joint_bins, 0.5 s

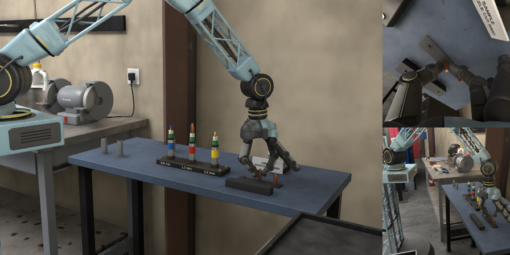R joints 37 49 6 90 -8 36 6, 701 -409 43, 6 -5 -100, 84 -54 8, 8, tips 0 -17 175, 30 115 165, 0 14 177, -30 113 167. Torso joints 560. Camera -339 -1160 449, 68 70 -20, 72 -69 0

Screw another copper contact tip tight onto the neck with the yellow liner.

121 108 128 142 131 134 136 0 128 128 128 128 117 134 128 128 128 128 123 131 128
